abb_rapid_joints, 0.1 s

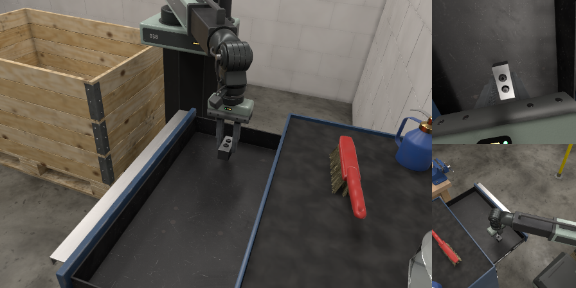R joints -35 174 0 -90 34, 622 395 917, 0 0 -100, 1 -100 0, 30. Torso joints 673. Camera 1358 575 1456, -78 -23 -58, -31 95 6
MoveAbsJ [-34.6,174.5,0.1,-89.9,34.2], vmax, fine, tool0;
g_MoveTo 30.3;
Set_torso [672.8];

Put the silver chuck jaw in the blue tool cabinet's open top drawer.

g_MoveTo 0.0;
Set_torso [645.1];
